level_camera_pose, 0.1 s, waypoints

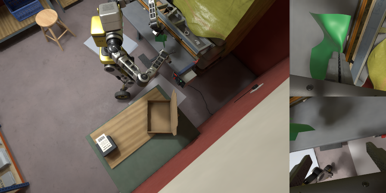R 192 1320 831, 22 84 49, 62 27 -73, 109. L 162 1293 1063, 40 87 31, 69 -50 53, 2. Base. Camera 2233, 0 95 33, 100 0 0
R548830458522584549562527427109 L540823516540587531569450553002 B500500500

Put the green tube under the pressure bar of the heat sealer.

R548830458521584549562527426109 L544826518539587531568450553001
